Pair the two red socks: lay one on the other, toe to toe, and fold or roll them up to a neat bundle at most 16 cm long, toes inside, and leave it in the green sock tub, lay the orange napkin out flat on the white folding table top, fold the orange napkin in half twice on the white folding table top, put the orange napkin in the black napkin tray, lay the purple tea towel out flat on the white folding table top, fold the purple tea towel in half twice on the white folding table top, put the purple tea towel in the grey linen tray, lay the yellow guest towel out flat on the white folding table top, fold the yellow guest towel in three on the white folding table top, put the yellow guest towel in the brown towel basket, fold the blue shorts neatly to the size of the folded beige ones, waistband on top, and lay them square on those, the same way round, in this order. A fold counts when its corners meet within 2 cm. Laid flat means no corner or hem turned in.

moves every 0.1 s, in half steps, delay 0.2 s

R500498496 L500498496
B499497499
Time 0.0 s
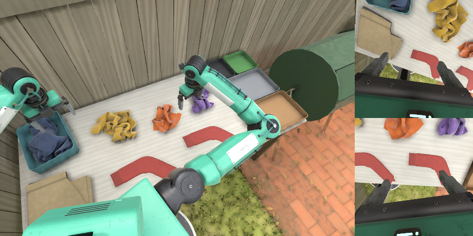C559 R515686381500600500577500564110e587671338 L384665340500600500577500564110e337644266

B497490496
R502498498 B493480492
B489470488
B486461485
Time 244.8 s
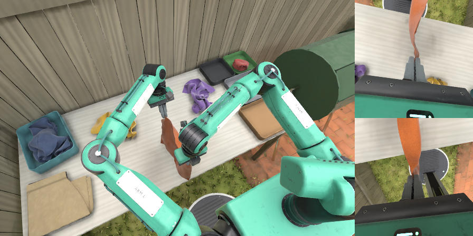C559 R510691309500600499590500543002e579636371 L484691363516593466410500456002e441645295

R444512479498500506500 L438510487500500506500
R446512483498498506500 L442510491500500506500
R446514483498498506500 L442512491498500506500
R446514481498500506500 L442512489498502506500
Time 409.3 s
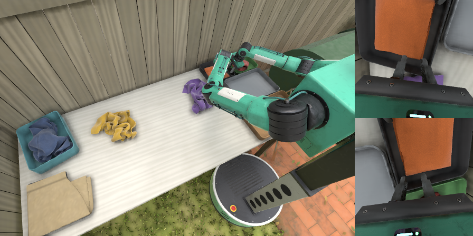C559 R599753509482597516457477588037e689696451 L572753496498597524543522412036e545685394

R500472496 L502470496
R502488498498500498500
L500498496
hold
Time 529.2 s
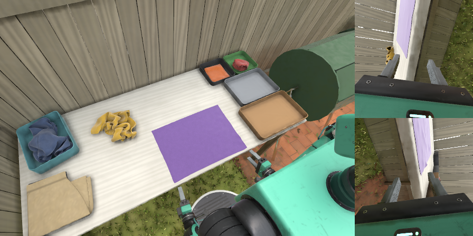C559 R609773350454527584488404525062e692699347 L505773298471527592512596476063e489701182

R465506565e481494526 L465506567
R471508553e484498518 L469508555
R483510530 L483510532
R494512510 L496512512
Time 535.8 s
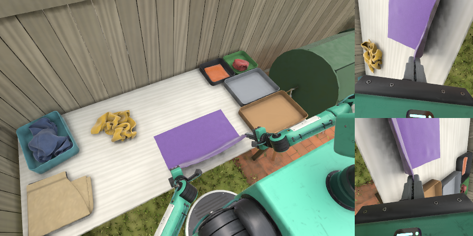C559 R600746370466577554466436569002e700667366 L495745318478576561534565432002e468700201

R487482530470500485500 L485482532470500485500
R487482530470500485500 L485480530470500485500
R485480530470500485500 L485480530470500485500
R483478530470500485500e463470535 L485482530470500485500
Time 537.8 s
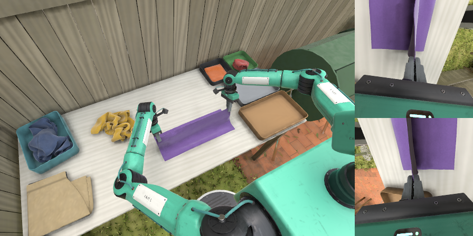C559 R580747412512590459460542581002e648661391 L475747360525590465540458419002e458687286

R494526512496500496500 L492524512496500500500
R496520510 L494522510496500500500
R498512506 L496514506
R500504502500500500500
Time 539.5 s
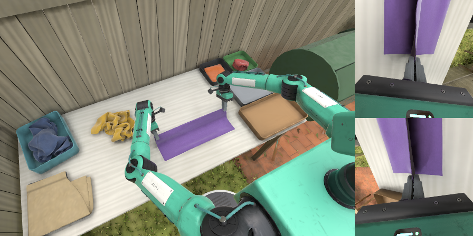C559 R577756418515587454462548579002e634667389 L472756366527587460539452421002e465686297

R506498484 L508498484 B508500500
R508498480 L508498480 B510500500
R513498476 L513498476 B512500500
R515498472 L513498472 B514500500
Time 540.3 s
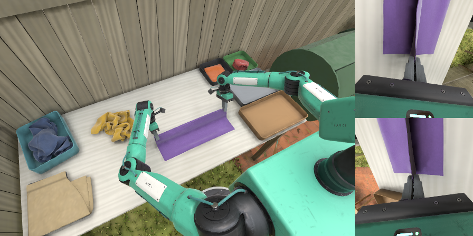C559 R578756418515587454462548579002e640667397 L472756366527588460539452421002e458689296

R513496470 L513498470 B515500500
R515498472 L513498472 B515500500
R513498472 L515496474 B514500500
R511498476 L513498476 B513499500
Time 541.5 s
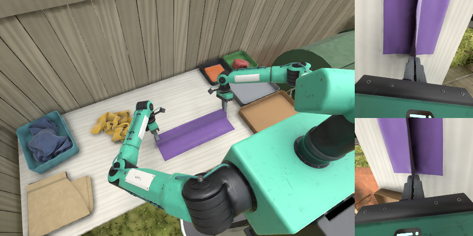C559 R577756418515587454462548579002e646666409 L472756366527587460539452421002e448693296

hold
hold
R498518512494500498500 L498520510494500496500
R493536524490500496500 L496542522490500494500
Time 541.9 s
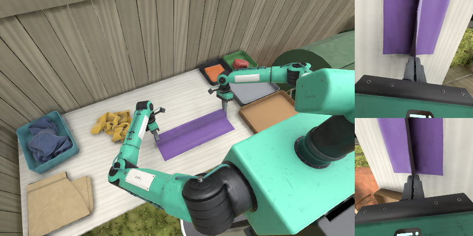C559 R577756418515587454462548579002e646666409 L472756366527587460539452421002e448693296

R493542528488500494500 L495548526490500494500
R493538524492498494500 L493542524492500496500
R496530514494500496500 L494530516494500498500
R498520508 L496518508496500500500
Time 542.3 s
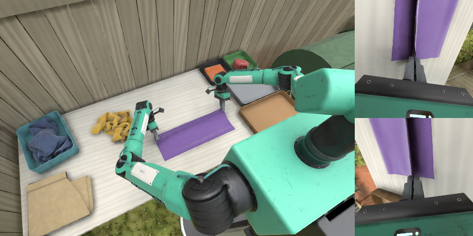C559 R576763423518583447463555575002e637671408 L471764370531583454537445425002e453694304

R502510502500500500500 L498508502
R502504500 L500502500
hold
hold
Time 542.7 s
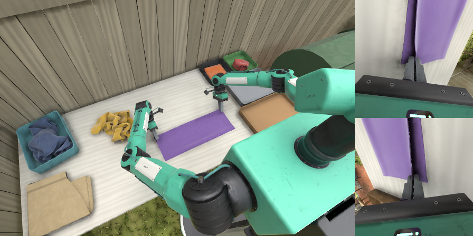C559 R576768425519582446464557574002e630675406 L470768372532582452536443427002e458694310

hold
hold
R502494496500500500514 L502496496500500500514
R504492492500500500518 L504492492500500500518
R504490492 L504490490
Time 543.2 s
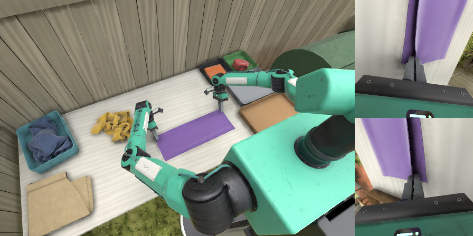C559 R576768425519582446464557574006e630675406 L470768372532582452536443427002e458694310

R502488494500500500504 L502490492500500500504
R496488504 L498490506
R492490516500500500504 L492492518500500500504
R487490526504500502500 L489490528504500502500
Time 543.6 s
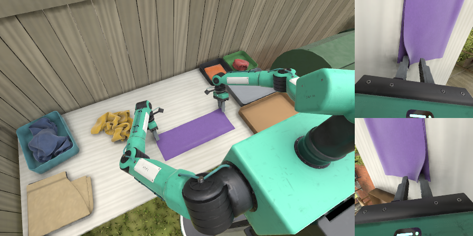C559 R576766424519582446464557574024e632674407 L470766371532582452536443427024e457694308

R485486528508500504516 L489484530508500504516
R482470516518500508500e512472512 L496468522518500508500
R478454500526500513516e544458517 L508452512526500513516
R485454470530500515500 L530454493530500515500
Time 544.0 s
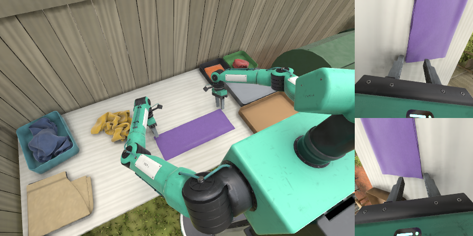C559 R573764430517584449463554576044e629673407 L468764378530584455537446424044e458692312

R491464444530500515516 L549466473530500515516
R493470432530500515500 L557472465530500515500
R489474432528500515509 L557476467530500515509
R487490436528500511500 L557490469526500515500
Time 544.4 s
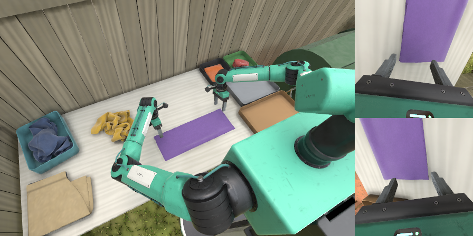C559 R570755422508595469458532585076e643665410 L475755375520595475542468415076e450692300

R487506440528500507510 L557506471522502516510
R483514440528498505500 L557512473520502518500
R485514444526498505500 L549512473520500518500
R489508464516500502500 L530506483514500512500
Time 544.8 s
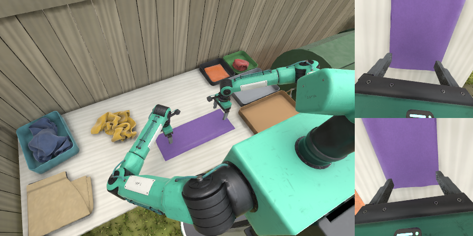C559 R567754409501599490456510589096e652662409 L487754369508599493544490411096e447696288

R496502484506500500500
hold
hold
hold
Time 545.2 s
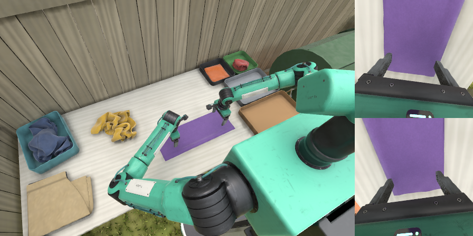C559 R565756403500600500456500590096e651665408 L492756366500600501544501410096e448698284

R502498498
hold
R504498498
Re496494504
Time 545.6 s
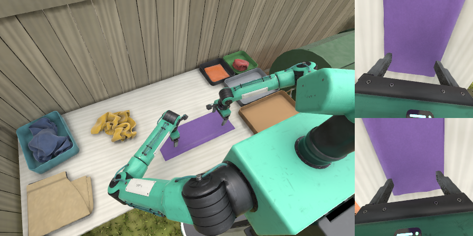C559 R565756403500600500456500590096e651665408 L492756367500600500544500410096e448698284

hold
hold
hold
R502536496 L506538496
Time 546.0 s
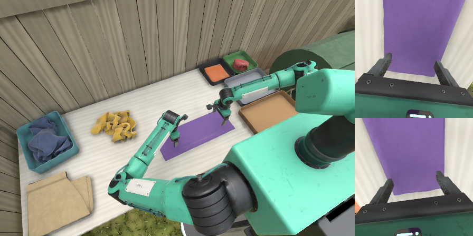C559 R566756403500600500456500590096e651664409 L492756367500600500544500410096e448698284

R502572494 L510574494
R502570494 L510572494
R500542500 L504544498
R502522498 L502524500
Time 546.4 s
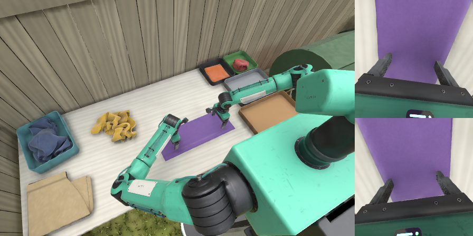C559 R566766402500600500456501590096e649668407 L494766366500600500544500410096e450701284

R502514496 L500514498
R502506498 L498506500
R502502496500502500500 L498504502500502500500
R504502492500508500500 L494504508500506500500
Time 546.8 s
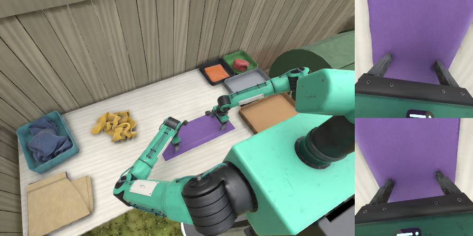C559 R566770402500600500456500590096e648671406 L494770366500600500544500410096e452702284

R508502488500512500500 L490504514500512500500
R508502480500516500500 L486504522500518500500
R509502472500522500500 L485504530500522500500
R509502464500528500500 L483504540500526502500
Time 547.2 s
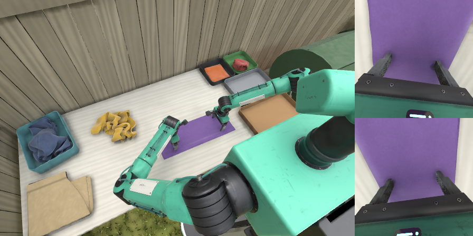C559 R567770401500600500461500592096e649672405 L492770369501600500539500408096e452702285

R511502458500532500500e506512492 L483504548500532502500
R507502456500534500500 L483504552500534500500
R503504454498534500500 L485504554500536500500
R499504454500534500500 L489502554500536500500
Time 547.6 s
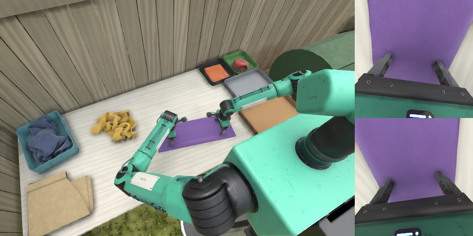C559 R568770393499600500481500598096e651674404 L489770378500600500519500402096e453699292

R497504452500536498500 L493502556500536500500
R495504452500536498500 L499502554500536500500
R491502452500536500500 L503504554500536500500
R487502454500536500500 L505504552500536500500
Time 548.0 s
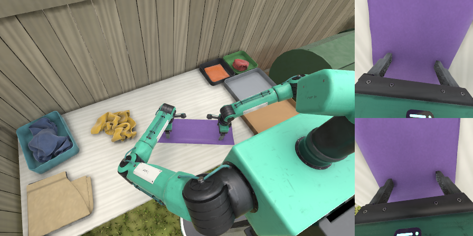C559 R568770385500600500507500600096e652678401 L487770390500600500493500400096e455696303

R483502456500536500500 L507504552500536500500
R479502458500536500500 L509504550500536500500
R475500457500536500500e476528487 L513502550500536500500
R475500457500536500500e474526487 L517502550500536500500
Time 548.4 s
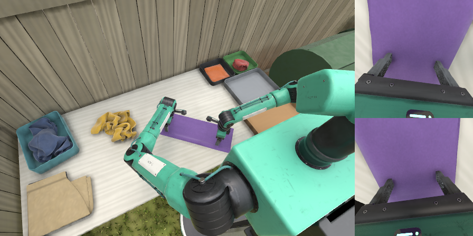C559 R565770376500600500532500595096e650684398 L488770401500600500468500405096e460693313

R473500459500536500500 L521502548500536500500
R473500459500536500500 L525504543500536500500
R469500455500536500500 L529504539500536500500
R465500457500534500500 L533504535500536502500
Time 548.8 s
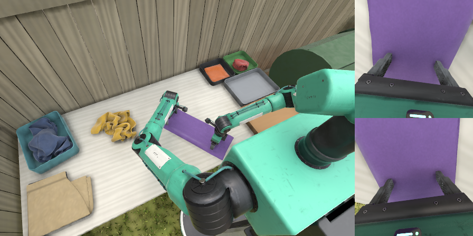C559 R559770367500600500556500583096e645690395 L492770412501600500444500417096e468690324

R465502461500534500500 L535504531502536502500
R467502465500534500500 L537504527500534500500
R467500465500534500500 L542504523500534500500
R467500467500532500500 L542504517500532500500
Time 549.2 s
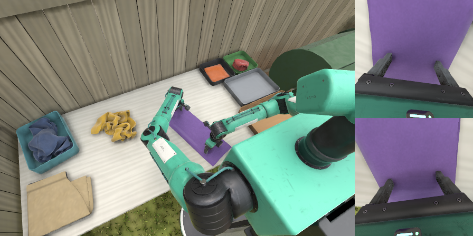C559 R552770359500600500575500566096e639698390 L498770419500600500425500434096e476687332

R467500471500528500500e466520481 L538504513500530500500
R471500475500524500500 L534502509500526500500
R476500481500520500500 L528502505500520500500
R486500490 L518504502500512500500
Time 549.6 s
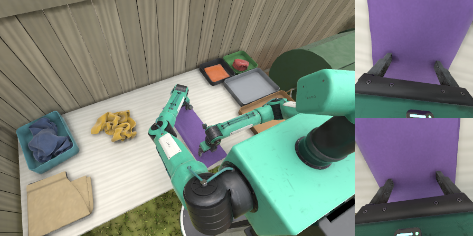C559 R545770353500600500588500547096e632703384 L506770424500600500412500452096e484686337

R496498496 L508502500
R500488500 L502492498
R502474502 L500474496
R502446504500496502500 L496444494500496500500e466480499
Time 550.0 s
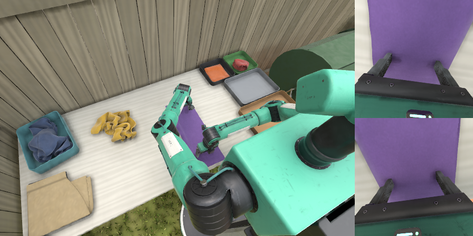C559 R543770351500600500591500541096e629705382 L509770425500600500409500459096e487685339

R504430506500494500500 L492426490500494500500
R504448504 L494446490500496500500
R502480500500498500500
hold
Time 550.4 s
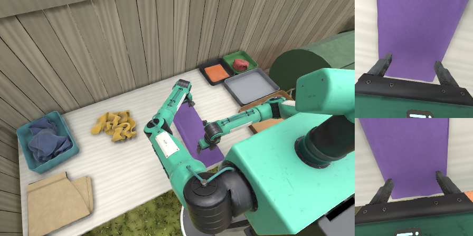C559 R543759353500600500590500544096e630703385 L508759424500600500410500457096e480682338

hold
hold
hold
R498500498
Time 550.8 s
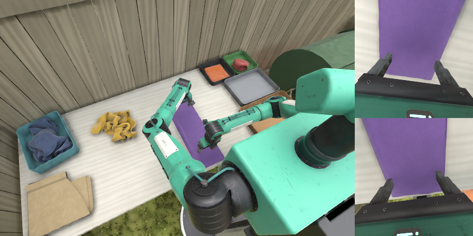C559 R543758353500600500590500544096e630702386 L508758423500600500410500456096e478682337

R498500498
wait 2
B499500500
B491500500
R500498496 B477501500
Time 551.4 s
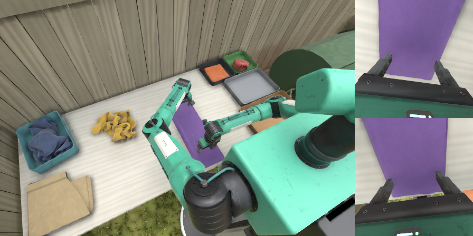C559 R543758353500600500590500544096e629702386 L508758423500600500410500456096e478682337

R502496492502500500500 B461501499
B450502499
B446502500
B448502500
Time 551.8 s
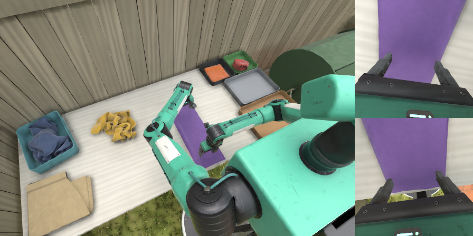C559 R546758345500600499590500544096e633702378 L512759416500600499410500456096e481682329

B458501499
B471501499
B487500500
hold
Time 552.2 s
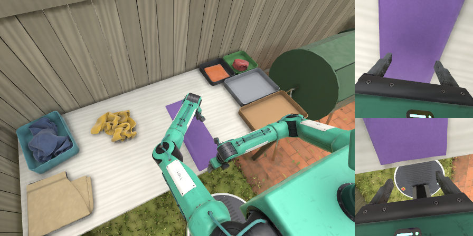C559 R556758324500600501590500544096e642702358 L521758395500600500410500457096e491682310

hold
hold
hold
hold
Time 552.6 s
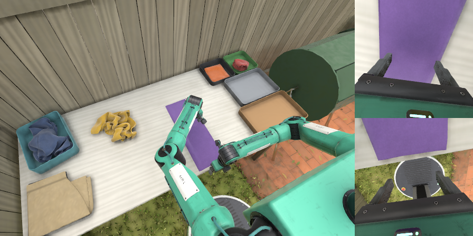C559 R556758323500600500590500544096e643702355 L522759394500600500410500457096e493681308

hold
hold
hold
hold
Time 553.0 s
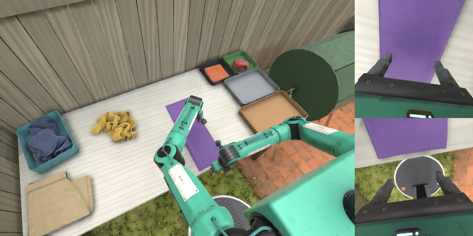C559 R557758322500600500590500544096e643702355 L522758393500600500410500457096e492682307

R510496504508488500503 L501494476506490500503
R518496510516476500497 L501490454514478500497
R522496514520472500500 L501490442516472498500
R520496510520472500500 L503490444516474498500
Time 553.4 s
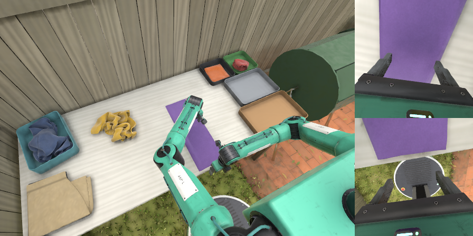C559 R558758323500600502588499547099e644701356 L523758392500600501411500454098e490682306

R520494512520472500500 L503492446514474498500
R520494512520474500496 L503492448514474498496
R522494514520474500500 L501490448514474498500
R520494512520472500500 L501490448516474498500
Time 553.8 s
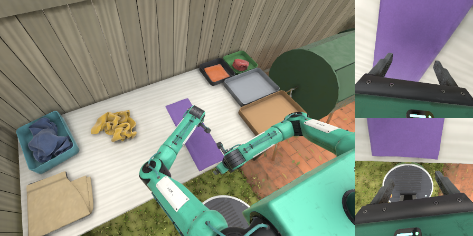C559 R562757326497599516577492564093e645698359 L523756380499599513422508438093e478688293

R522494512520472500500e506476520 L503490446516474498500
R522496512520472500497 L503490446514474500497
R520494512520472500500 L501490446514474500500
R520494512520472500500 L501488446516474498500
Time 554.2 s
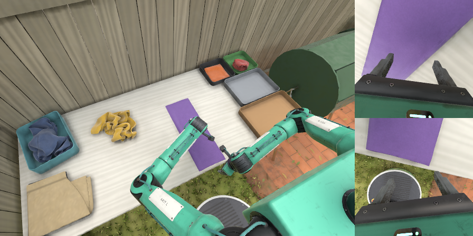C559 R566756329492595530562481576089e647694363 L523754369497597525436517425089e471692280

R518494512520474500500 L501488446516474498500
R518494512520474498496 L501488446514474500496
R518494510518472498500 L501490448514474500500
R520494510518472500500e512474516 L501492446516472498500
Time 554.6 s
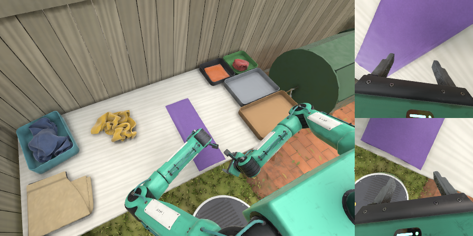C559 R570755332484590541546470584086e650690366 L523752358491594534452526416086e467696269

R520494512520472500500 L499490446516474498500
R518496510520474500496 L499490450516474500496
R510500504520478498500 L507498458518478498500
R504504498522482496500 L517508464522484494500
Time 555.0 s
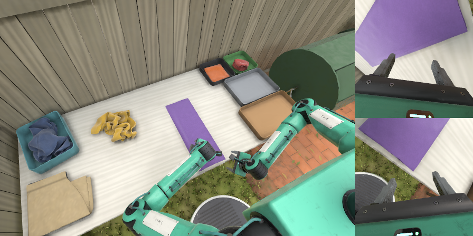C559 R574754335475583549528457586082e653685369 L523750346485589542469536412082e466700258

R498506494524486495500 L521514466524486493500
R498506492524488495496 L521514464526486493496
R498506492522486494500 L521512464526486495500
R500506494522486494500e480516490 L523512466526486495500
